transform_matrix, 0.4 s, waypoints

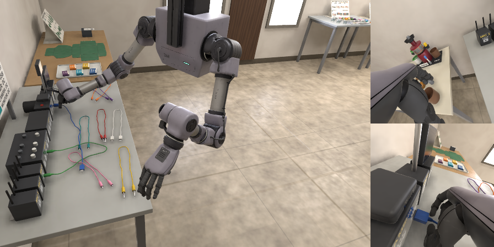R 365 -702 27, 28 -16 -95, -62 -79 -5, 7, tips 16 30 108, 22 60 110, 5 43 74, -11 40 66, -27 37 59. L 522 321 262, 0 0 -100, -100 0 0, 96, tips 15 12 123, 26 -106 124, 5 -106 125, -16 -106 122, -40 -102 103. Base. Camera 918 743 897, -64 -51 -57, -66 75 6
right matrix: 0.736 -0.617 0.280 0.365 -0.597 -0.786 -0.163 -0.702 0.320 -0.047 -0.946 0.027; gripper: 0.007; thumb: 0.016 0.030 0.108; index: 0.022 0.060 0.110; middle: 0.005 0.043 0.074; ring: -0.011 0.040 0.066; little: -0.027 0.037 0.059
left matrix: 0.000 -1.000 0.000 0.522 -1.000 0.000 0.000 0.321 0.000 0.000 -1.000 0.262; gripper: 0.096; thumb: 0.015 0.012 0.123; index: 0.026 -0.106 0.124; middle: 0.005 -0.106 0.125; ring: -0.016 -0.106 0.122; little: -0.040 -0.102 0.103
base: 0.000 0.000 0.000

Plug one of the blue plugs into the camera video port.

right matrix: 0.736 -0.617 0.280 0.365 -0.597 -0.786 -0.162 -0.702 0.320 -0.048 -0.946 0.027; gripper: 0.000; thumb: 0.016 0.034 0.108; index: 0.022 0.052 0.110; middle: 0.005 0.044 0.074; ring: -0.012 0.040 0.065
left matrix: 0.001 -1.000 0.000 0.522 -1.000 -0.001 0.000 0.321 0.000 0.000 -1.000 0.262; index: 0.026 -0.105 0.124
